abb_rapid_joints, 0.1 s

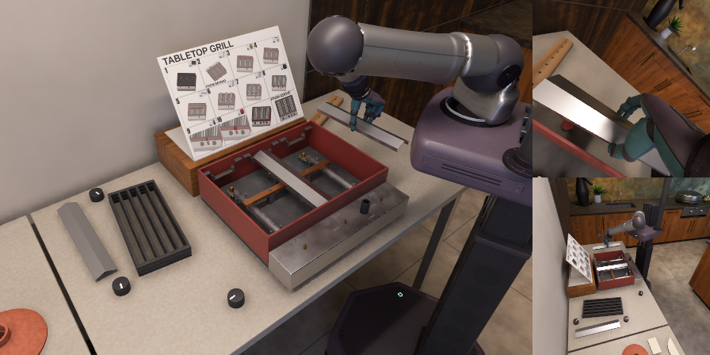R joints -45 78 -61 124 62 32 56, 345 -163 172, 0 1 -100, -32 -95 -1, 53, tips 14 11 124, 24 79 125, 7 79 125, -10 43 56, -22 42 51. Torso joints 871. Base. Camera 57 907 833, 39 -67 -64, -86 -51 1
MoveAbsJ [-45.1,78.5,-61.3,124.2,61.7,32.2,55.8], vmax, fine, tool0;
g_MoveTo 53.4;
Set_thumb [14.2,10.9,124.3];
Set_index [23.8,79.3,125.2];
Set_middle [6.5,79.4,125.5];
Set_ring [-10.2,42.8,55.6];
Set_little [-22.0,42.2,50.7];
Set_torso [870.9];
Set_base [0.0,0.0,0.0];

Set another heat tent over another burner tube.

MoveAbsJ [-51.6,79.9,-63.1,122.2,58.4,38.7,64.9], vmax, fine, tool0;
g_MoveTo 38.5;
Set_thumb [14.4,23.8,123.3];
Set_index [22.9,73.7,125.1];
Set_middle [6.3,73.3,124.2];
Set_ring [-10.3,43.1,55.3];
Set_little [-21.5,41.7,51.2];
Set_base [0.0,0.3,0.0];
